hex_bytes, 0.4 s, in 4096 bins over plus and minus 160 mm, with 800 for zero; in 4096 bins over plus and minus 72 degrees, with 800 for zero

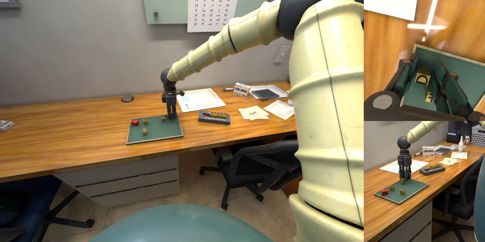R -63 470 594, -1 100 1, 17 1 -98, 35. Camera 511, 0 67 74, 100 0 0

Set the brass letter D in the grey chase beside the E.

8028017DC800800800FFF
